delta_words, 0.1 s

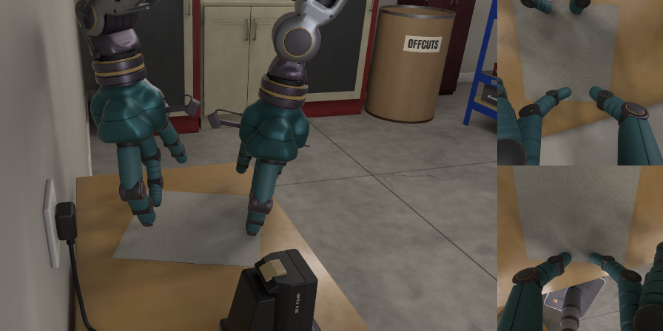R 32 499 848, -16 99 -1, 3 2 100, 40, tips 0 -35 232, 37 164 207, 0 33 234, -37 164 207. L -165 461 810, 16 99 -2, -3 -2 -100, 42, tips 0 37 232, 37 -165 206, 0 -33 235, -37 -165 206. Camera 1389, 2 42 91, 100 -4 0

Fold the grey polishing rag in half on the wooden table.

R right 8 down 5 near 1 tipright 1 open 4t500500501i500500500m500503501r500500500 L left 13 down 1 away 35 tipleft 1t500500500i500500500m500500500r500500500
